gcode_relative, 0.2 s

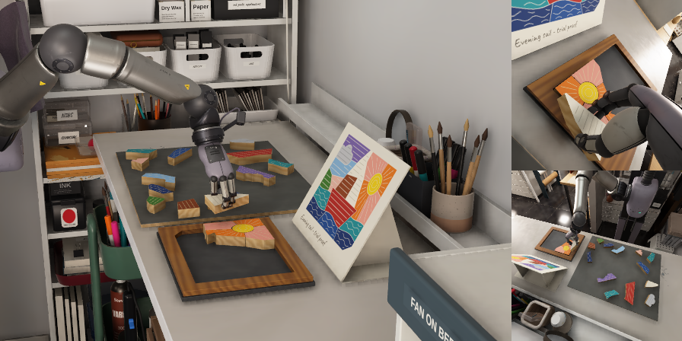R 510 -346 75, 9 22 -97, 5 -98 -21, 28, tips 13 18 104, 20 57 105, 5 60 105, -8 36 47. Base. Camera 120 -1895 675, 27 91 -32, 96 -28 0

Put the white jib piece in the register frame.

G91 G1 X-5.2 Y-49.4 Z-1.5 A2.1 B1.1 C-6.4 S13.1
